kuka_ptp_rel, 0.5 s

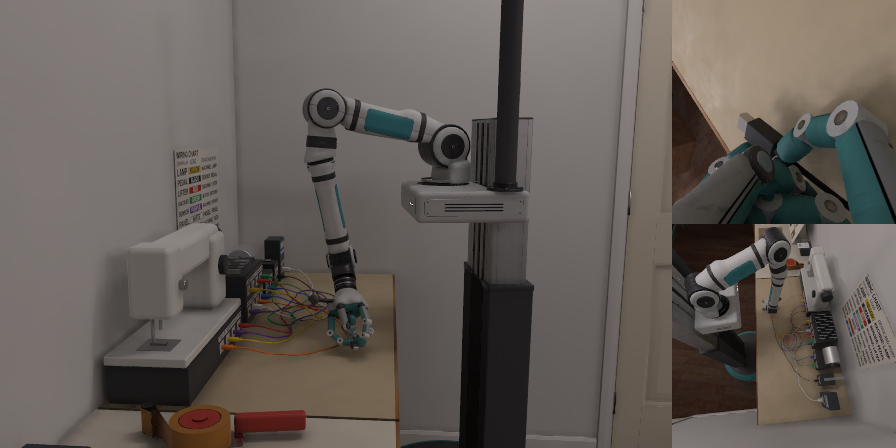R joints -13 67 125 -73 -44 -162, 323 232 29, -10 66 -75, -49 -68 -54, 24, tips 0 25 112, 8 -4 131, -17 -20 79, -6 6 130, -27 -9 146. Torso joints 814. Base. Camera 384 1657 561, -1 -99 -15, -100 1 0

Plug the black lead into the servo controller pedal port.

PTP_REL {A1 4.22, A2 -7.22, A3 5.73, A4 -0.10, A5 0.57, A6 3.49}
GRIP(9.1)
SET_middle({middle_x 1.7, middle_y 1.4, middle_z 4.5})
